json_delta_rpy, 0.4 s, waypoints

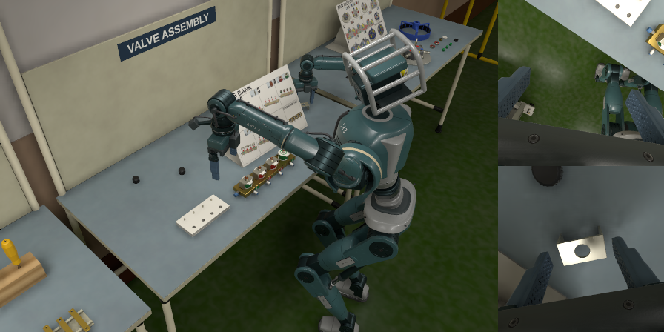R 414 -466 865, -1 1 -100, -80 -60 0, 69. L 395 427 1188, 0 0 -100, 0 -100 0, 110. Base. Camera -59 1302 2039, 30 -69 -66, -92 -40 0

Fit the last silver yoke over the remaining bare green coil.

{"right": {"position": {"x": -0.9, "y": -0.1, "z": -18.3}, "grip": 0.55}, "left": {"position": {"x": -0.3, "y": -0.2, "z": 0.4}}, "base": {"forward": 0.1, "left": 0.1, "turn_left": 0.0}}
